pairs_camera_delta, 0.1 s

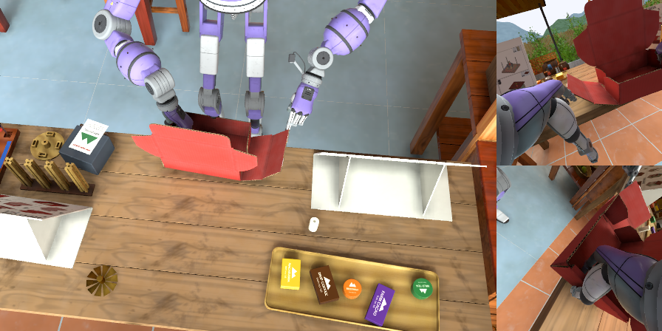R -242 -92 1584, -41 62 67, 90 37 21, 2, tips 18 34 122, 18 56 124, 7 45 63, -10 43 56. L 129 -142 1569, -33 60 73, 14 -73 67, 72, tips 15 12 123, 15 -106 124, 6 -44 75, -10 -40 66. Base. Camera 2142, -2 -48 -88

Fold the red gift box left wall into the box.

R: position x=+0 y=+1 z=+1 rotation rx=+0.3 ry=-0.7 rz=+0.6 grip=-2 thumb thumb_x=+0 thumb_y=+8 thumb_z=-2 index index_x=+1 index_y=-18 index_z=-8 middle middle_x=+0 middle_y=+0 middle_z=+0 ring ring_x=+0 ring_y=+0 ring_z=+0 | L: position x=-35 y=-9 z=-15 rotation rx=-7.0 ry=+3.6 rz=-3.6 grip=-1 thumb thumb_x=+0 thumb_y=+0 thumb_z=+0 index index_x=+1 index_y=+0 index_z=+0 middle middle_x=+0 middle_y=+0 middle_z=-1 | base forward=+0 left=+0 turn_left=+0.0
